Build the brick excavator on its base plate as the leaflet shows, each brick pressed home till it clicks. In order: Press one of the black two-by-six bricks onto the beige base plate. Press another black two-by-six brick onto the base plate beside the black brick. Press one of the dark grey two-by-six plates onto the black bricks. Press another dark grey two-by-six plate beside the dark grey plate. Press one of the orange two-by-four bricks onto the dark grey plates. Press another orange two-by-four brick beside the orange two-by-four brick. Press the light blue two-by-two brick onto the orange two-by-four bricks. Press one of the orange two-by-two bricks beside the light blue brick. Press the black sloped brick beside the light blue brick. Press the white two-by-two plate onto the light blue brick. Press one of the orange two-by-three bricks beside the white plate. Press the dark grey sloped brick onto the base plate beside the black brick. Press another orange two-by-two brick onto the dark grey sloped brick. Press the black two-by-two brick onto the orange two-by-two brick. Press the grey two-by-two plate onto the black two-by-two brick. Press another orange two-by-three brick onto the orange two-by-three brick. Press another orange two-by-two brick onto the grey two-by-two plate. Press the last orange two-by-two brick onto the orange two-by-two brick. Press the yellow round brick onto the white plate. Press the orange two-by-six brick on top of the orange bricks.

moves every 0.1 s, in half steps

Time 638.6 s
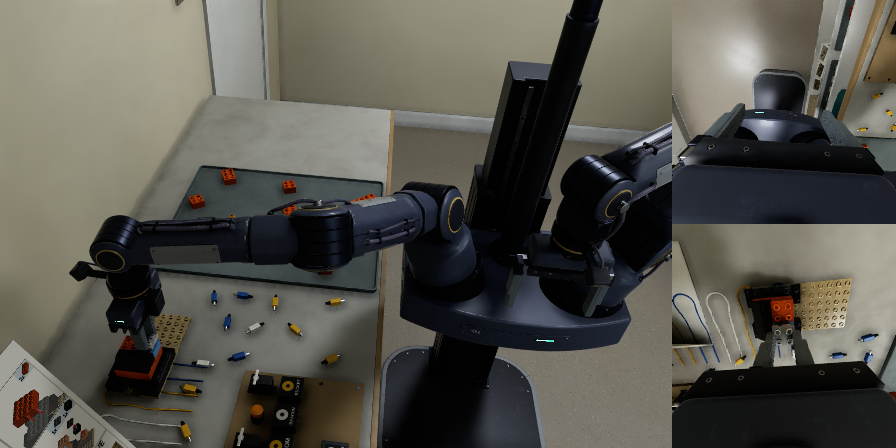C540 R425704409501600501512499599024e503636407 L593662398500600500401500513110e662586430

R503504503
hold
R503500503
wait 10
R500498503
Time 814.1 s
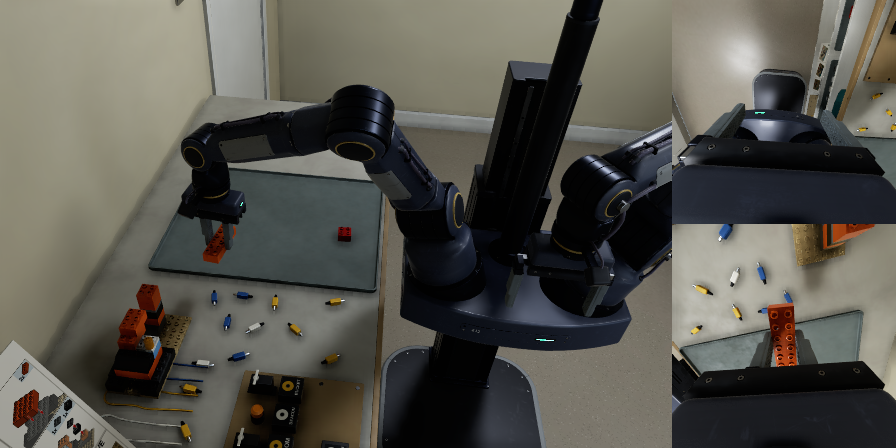C540 R451691460500600501403500524030e516602430 L593662398500600500401500513110e662586430

R428484430499484502500
R428490430497488500500
R426496426497492500500
R428498427e452558476
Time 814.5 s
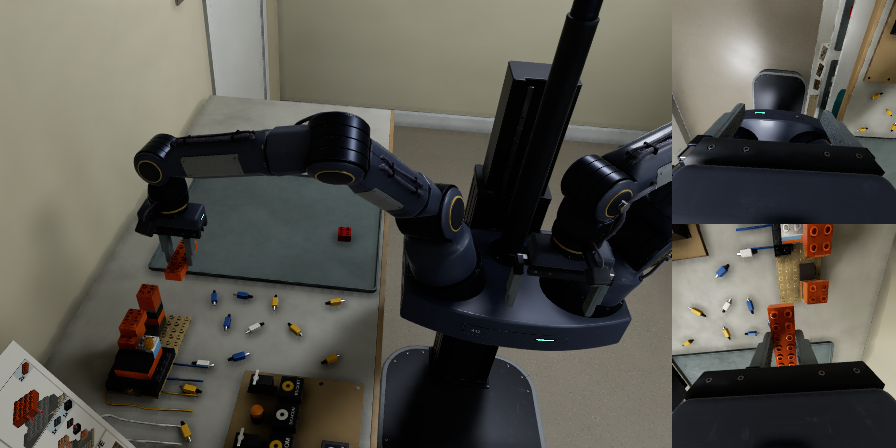C540 R433688443500600500401500512030e507611426 L593662398500600500401500513110e662586430

R432500431
R439502436
R453508451
R465512464
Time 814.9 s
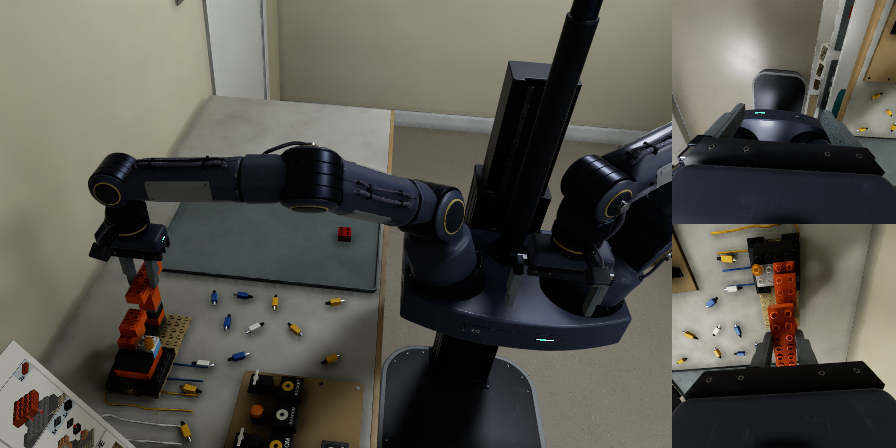C540 R420690429500600500401500512030e498623423 L593662398500600500401500513110e662586430

R483512480
R497510495
R503506503
R503502503
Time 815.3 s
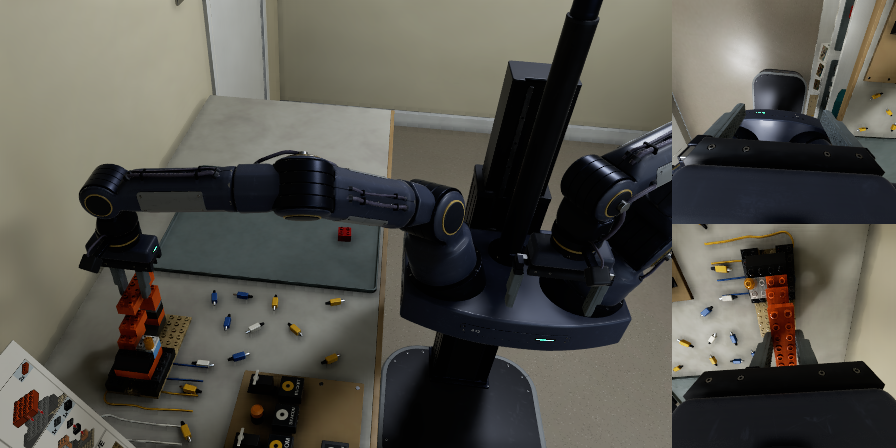C540 R418692426500600500401500512030e496626423 L593662398500600500401500513110e662586430

hold
hold
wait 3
R503496505
hold
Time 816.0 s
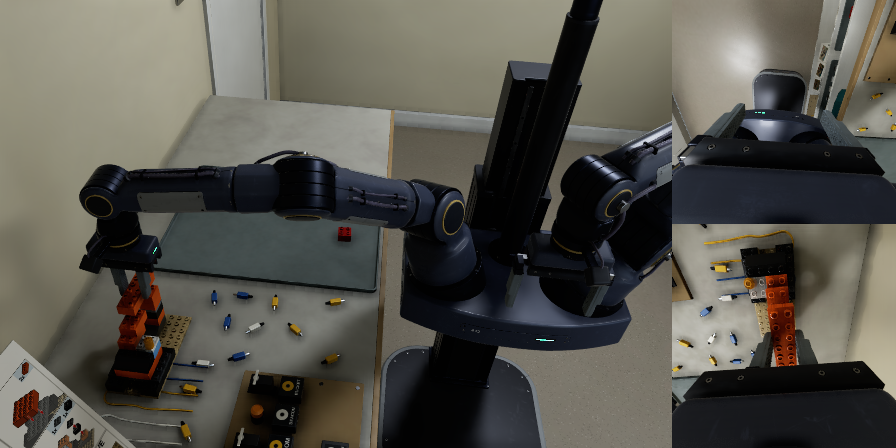C540 R418692427500600500401500512030e496625423 L593662398500600500401500513110e662586430

hold
hold
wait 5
R504500498
R505502497502500501500
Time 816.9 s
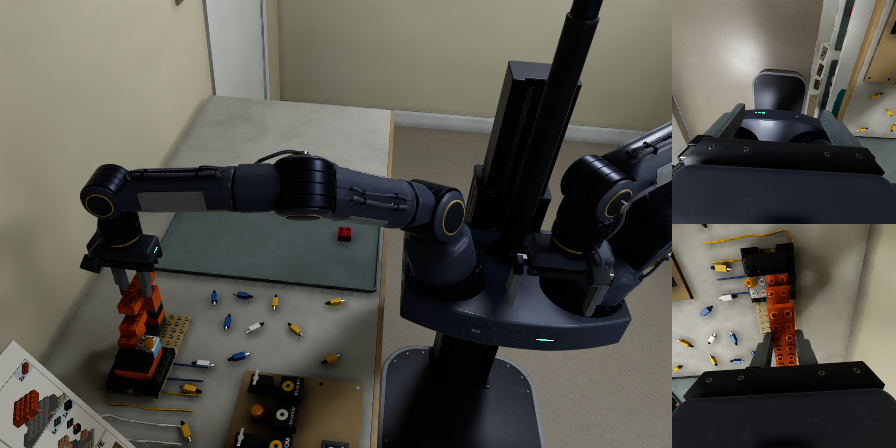C540 R418692427500600500401500512030e496625423 L593662398500600500401500513110e662586430

R507504495
R505504497
R504506498
R504506501
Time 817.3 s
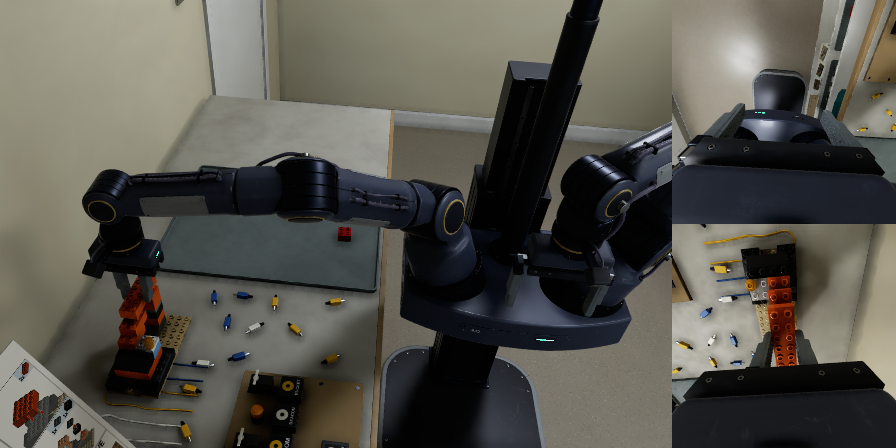C540 R419694426499600501401499512030e497625421 L593662398500600500401500513110e662586430

R504504501
R503502503
R502500501
hold
hold
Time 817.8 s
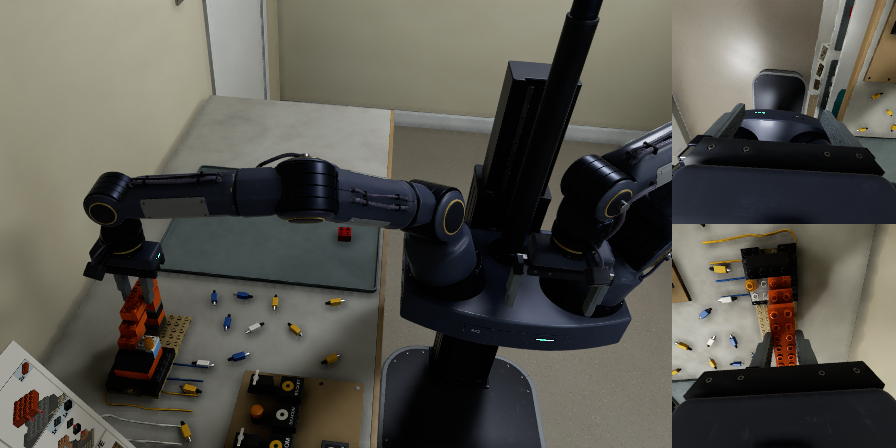C540 R419695426499600501401499512030e497626421 L593662398500600500401500513110e662586430

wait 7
R503500503
hold
R502500501
R502500501
R502502501
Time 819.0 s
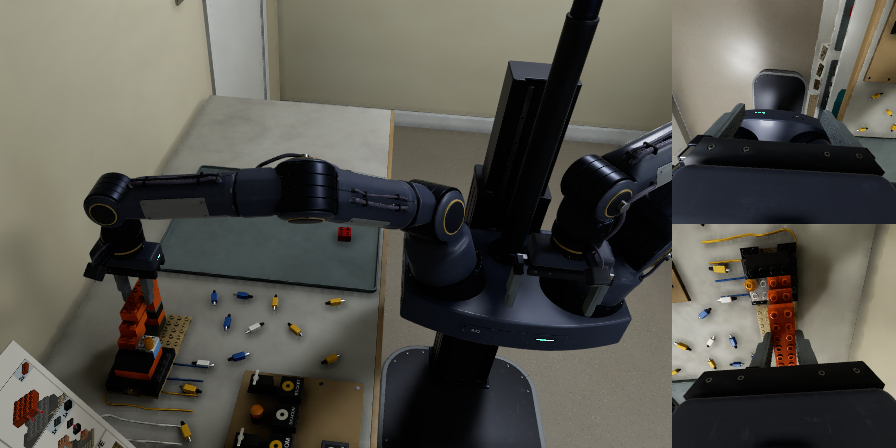C540 R419695426499600501401499512030e497626421 L593662398500600500401500513110e662586430

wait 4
R502504501
R502508501
R502514501
R502520501
R502522501
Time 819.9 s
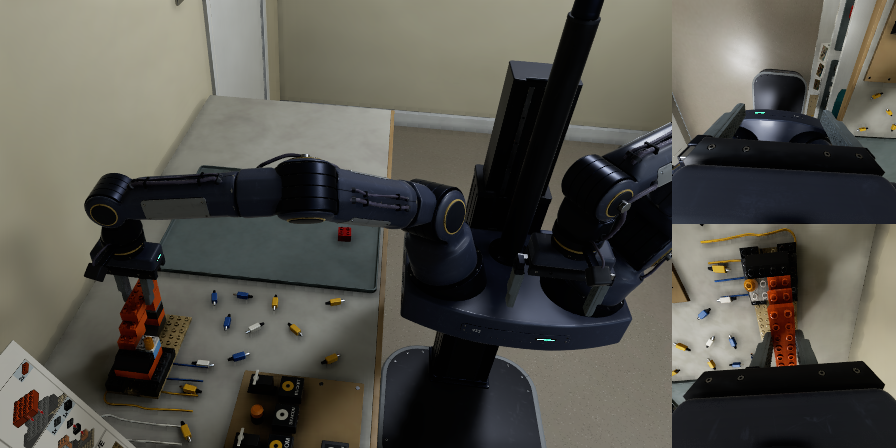C540 R419696426499600501401499512030e496626421 L593662398500600500401500513110e662586430

R502524501
R502522501
R502524501
hold
R502526501
hold
R502528501
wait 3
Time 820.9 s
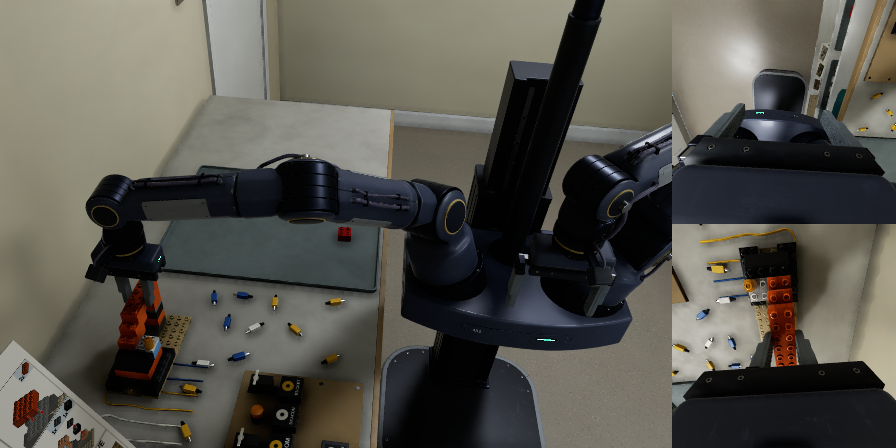C540 R419697426499600500401499512030e496626421 L594662398500600500401500513110e662586430

hold
R502522501
R502514501
R502508501
R502504501
R502502501
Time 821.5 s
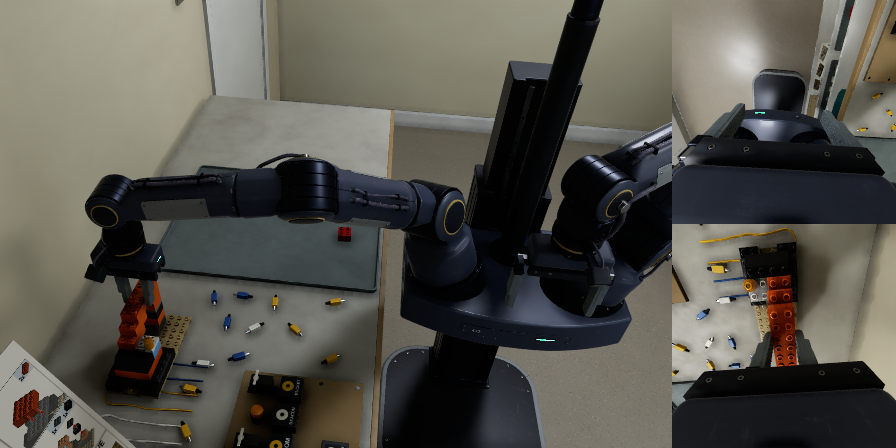C540 R419697426499600500401499512030e496626421 L593662398500600500401500513110e662586430

R503500503
hold
R503498503
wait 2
R503498503501500498516
hold
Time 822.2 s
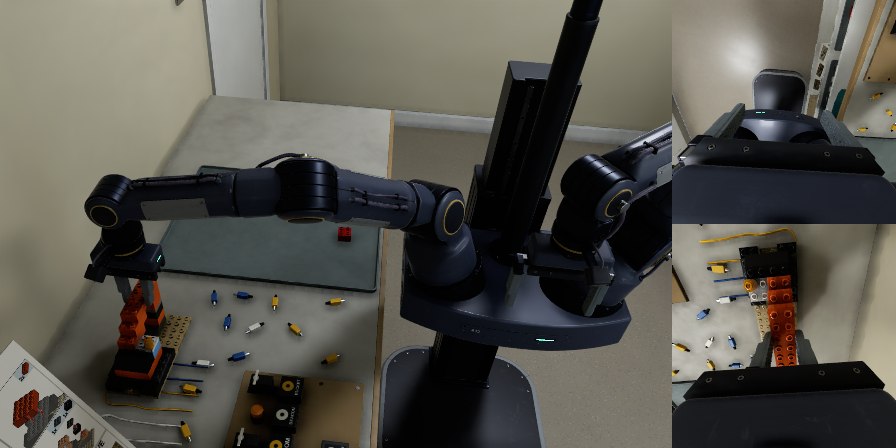C540 R419696426499600500401499512030e496626421 L593662398500600500401500513110e662586430

hold
hold
hold
hold
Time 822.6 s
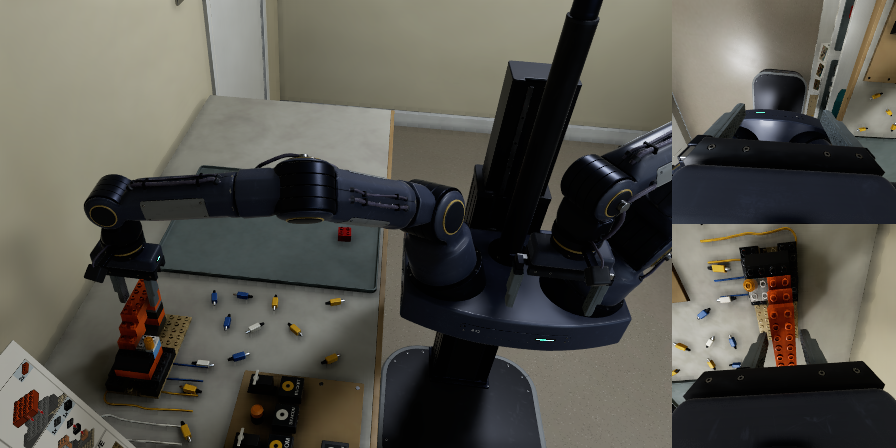C540 R419696426500600501401500512046e496626421 L593662398500600500401500513110e662586430

hold
hold
R502492501
R502486501
R502474501
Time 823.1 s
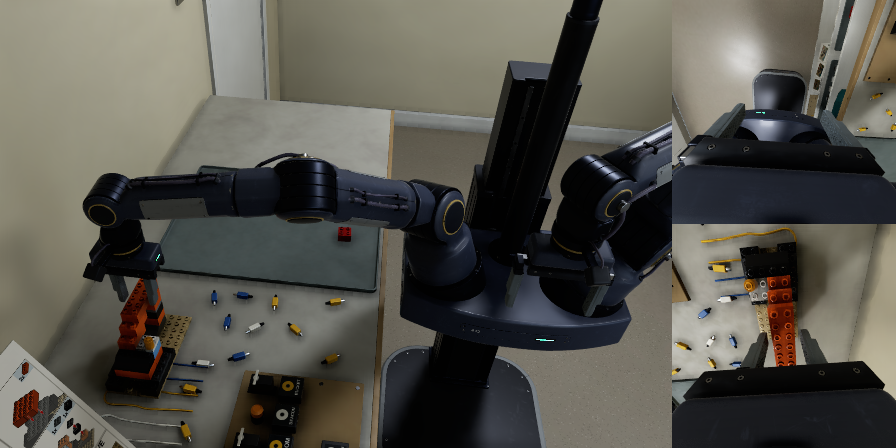C540 R419695426500600501401500512046e496626422 L593662398500600500401500513110e662586430

R503462503
R505446504
R511438506500500500503
R531442515
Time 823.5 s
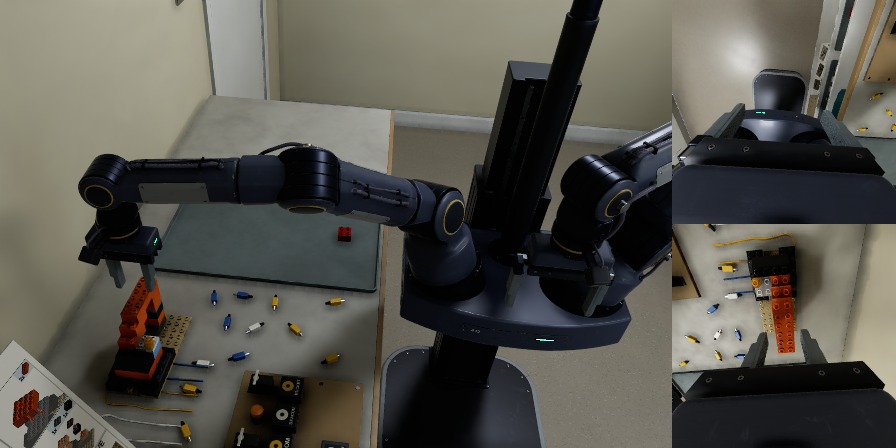C540 R419685426500600501401500512046e498622424 L593662398500600500401500513110e662586430

R554454526500500500515e548448498
R571468530
R575480531500500500525
R576486534
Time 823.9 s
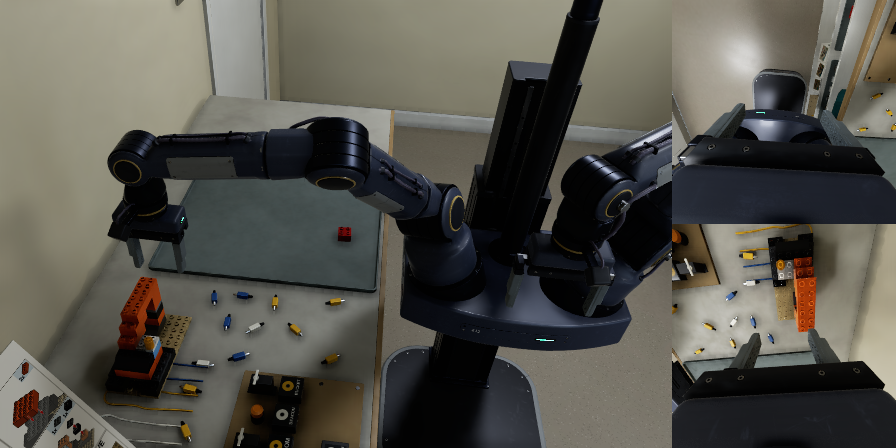C540 R430679431500600501401500512068e510609425 L593662398500600500401500513110e662586430

R577486535500500500511e563446518
R571488533
R565488531501500498507
R552490528
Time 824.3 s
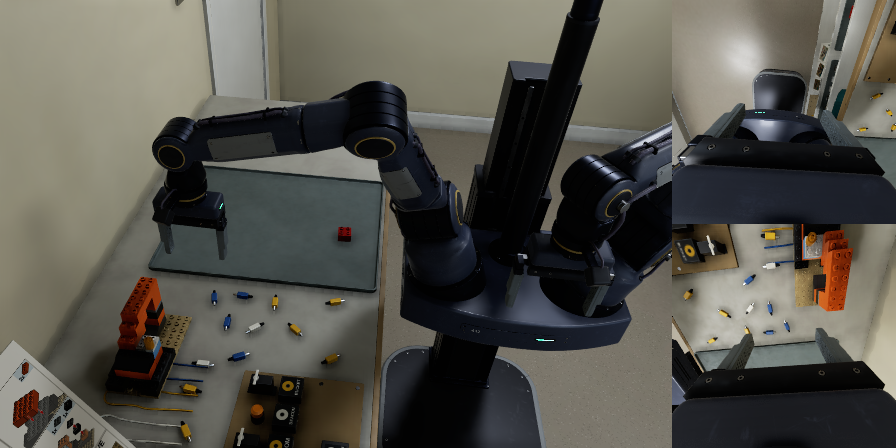C540 R447676439499600501401499512090e523598430 L593662398500600500401500513110e662586430

R539492522
R527494514
R518496510
R511498506
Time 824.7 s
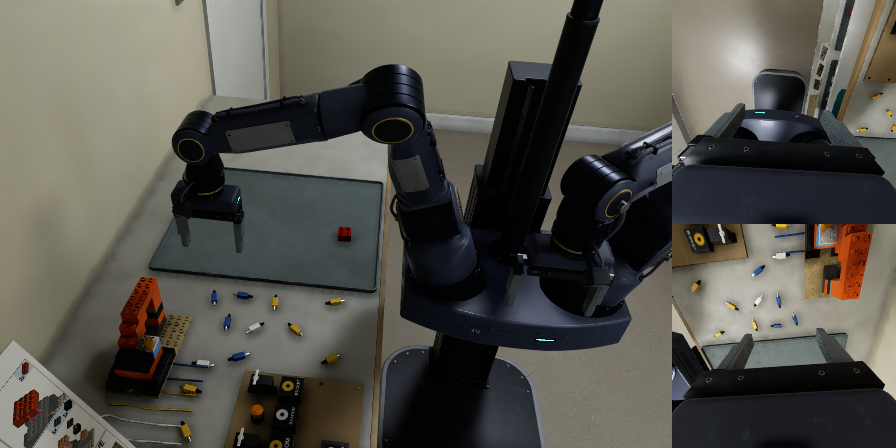C540 R453675442500600501401500512090e528594433 L593662398500600500401500513110e662586430

hold
hold
hold
hold
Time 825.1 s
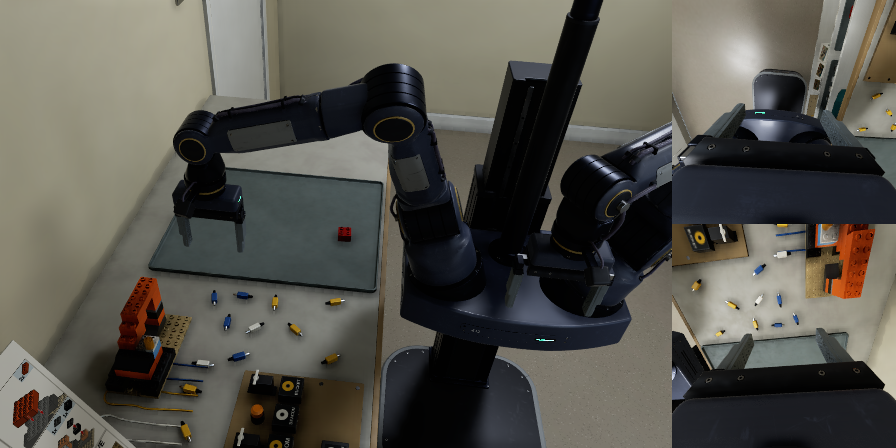C540 R453675442500600501401500512090e528594433 L593662398500600500401500513110e662586430

hold
hold
hold
hold
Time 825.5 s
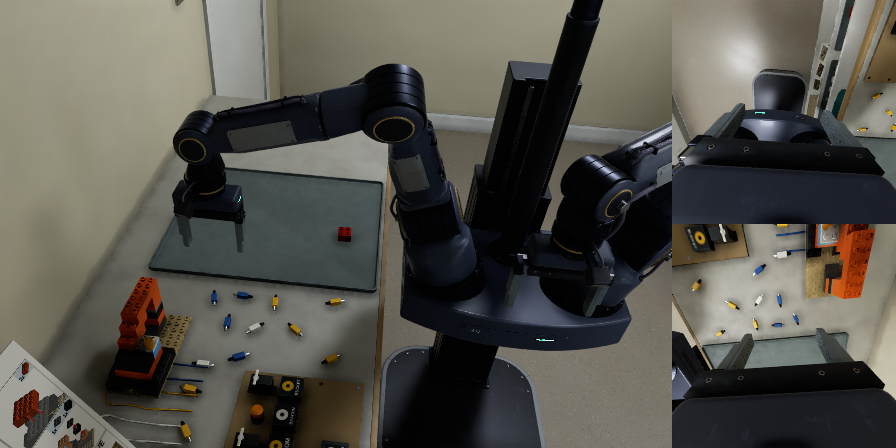C540 R453675442500600501401500512090e528594433 L593662398500600500401500513110e662586430

done
